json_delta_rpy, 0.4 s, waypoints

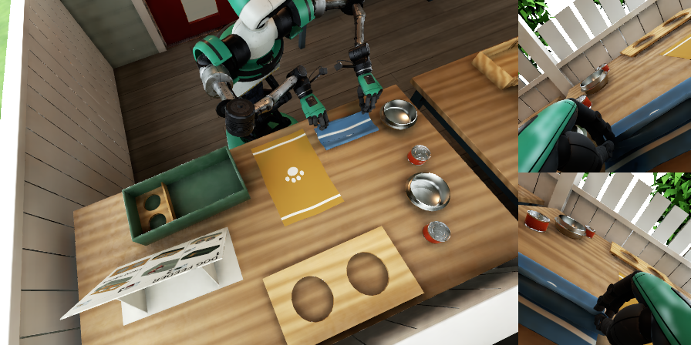R 480 -15 852, 38 0 -92, 87 -33 36, 0, tips 18 46 122, 25 58 125, 6 55 125, -10 43 56, -22 42 51. L 548 163 851, 29 -23 -93, -87 33 -36, 0, tips 17 -47 121, 24 -58 125, 7 -55 123, -10 -43 56, -22 -42 51. Base. Camera 828 -555 1733, -38 22 -90, 66 74 -10

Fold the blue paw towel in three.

{"right": {"position": {"x": -10.5, "y": 3.8, "z": -20.9}, "rotation": {"roll": -1.2, "pitch": -2.2, "yaw": 0.0}, "thumb": {"thumb_x": -2.1, "thumb_y": -9.2, "thumb_z": 1.2}, "index": {"index_x": -1.4, "index_y": 0.1, "index_z": -0.8}, "middle": {"middle_x": 0.2, "middle_y": 3.1, "middle_z": 0.2}, "ring": {"ring_x": 0.0, "ring_y": -2.0, "ring_z": 8.1}, "little": {"little_x": 1.0, "little_y": -3.0, "little_z": 5.0}}, "left": {"position": {"x": -10.9, "y": 3.1, "z": -21.2}, "rotation": {"roll": -0.8, "pitch": -2.5, "yaw": 0.0}, "thumb": {"thumb_x": -1.0, "thumb_y": -4.9, "thumb_z": -1.9}, "index": {"index_x": -1.1, "index_y": 7.0, "index_z": -1.9}, "middle": {"middle_x": -1.1, "middle_y": 4.0, "middle_z": -0.9}, "ring": {"ring_x": -0.2, "ring_y": 0.2, "ring_z": -0.1}, "little": {"little_x": 0.6, "little_y": 0.7, "little_z": 0.3}}, "base": {"forward": 0.0, "left": -0.1, "turn_left": 0.0}}
